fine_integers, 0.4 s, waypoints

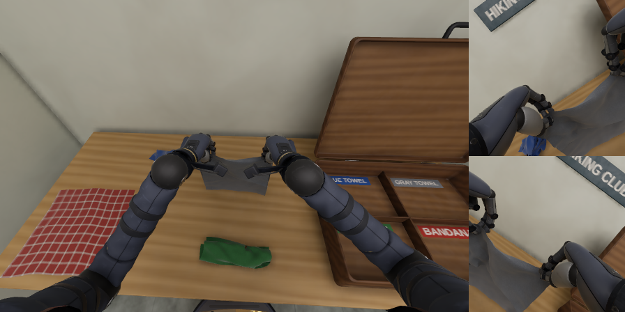R 508 -99 311, 37 11 -92, 93 3 37, 0, tips 15 41 125, 23 47 125, 7 52 126, -10 43 56, -22 42 51. L 522 78 305, 35 -16 -92, -92 11 -37, 0, tips 16 -41 123, 24 -56 125, 6 -55 124, -10 -43 56, -22 -42 51. Base. Head 0 50. Camera 127 0 771, 64 0 -77, 0 -100 0
50834,-9862,31100,20038,21030,5106,0,1467,4142,12518,2264,4743,12473,665,5193,12632,-1005,4325,5585,-2194,4151,5067,52203,7828,30462,-19206,22071,-5344,0,1609,-4122,12262,2405,-5597,12497,587,-5516,12428,-1014,-4305,5594,-2202,-4209,5086,0,0,0,5,8724

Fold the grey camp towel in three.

47333,-9644,28945,20045,21040,5084,0,1641,5697,11975,2164,4276,12292,557,4405,12218,-1024,4292,5550,-2143,4109,5131,48725,8060,28195,-19205,22073,-5342,0,1595,-4821,12033,2229,-5155,12369,541,-5202,12305,-1060,-4249,5644,-2164,-4213,5100,-9,1,0,4,8752
